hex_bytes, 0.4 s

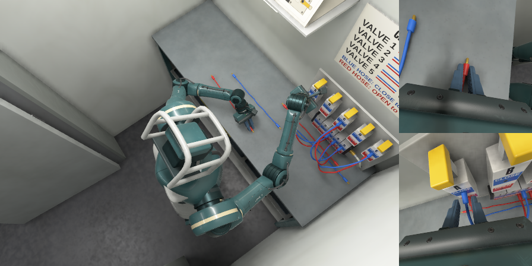R 345 1107 547, 46 75 47, 55 18 -82, 24. L 105 1374 515, 32 81 -49, -84 0 -55, 11. Base. Camera 1393, -12 93 34, 99 12 0

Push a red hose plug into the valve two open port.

6B878250A9D2956625C749767277A67D29B5593FFC800800800
